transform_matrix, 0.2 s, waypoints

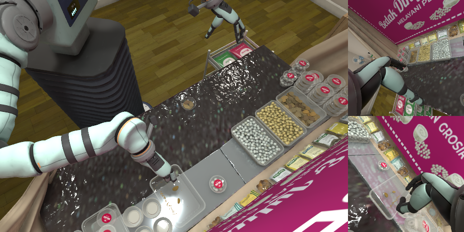R 449 -435 149, 1 1 -100, 83 -56 0, 12, tips 14 22 91, 14 57 92, 5 37 63. L 561 -24 317, 0 0 -100, -100 0 0, 81, tips 13 10 103, 18 -89 104, 3 -89 105. Camera 509 -573 775, -9 47 -88, 98 19 0
right matrix: 0.558 0.830 0.013 0.449 0.830 -0.558 0.011 -0.435 0.017 0.005 -1.000 0.149; gripper: 0.012; thumb: 0.014 0.022 0.091; index: 0.014 0.057 0.092; middle: 0.005 0.037 0.063
left matrix: 0.001 -1.000 -0.002 0.561 -1.000 -0.001 0.001 -0.024 -0.001 0.002 -1.000 0.317; gripper: 0.081; thumb: 0.013 0.010 0.103; index: 0.018 -0.089 0.104; middle: 0.003 -0.089 0.105

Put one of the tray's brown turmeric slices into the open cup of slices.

right matrix: 0.764 0.644 0.034 0.482 0.645 -0.765 0.006 -0.449 0.030 0.017 -0.999 0.079; gripper: 0.007; thumb: 0.015 0.026 0.089; index: 0.015 0.049 0.090
left matrix: 0.000 -1.000 -0.001 0.560 -1.000 0.000 0.001 -0.025 -0.001 0.001 -1.000 0.317
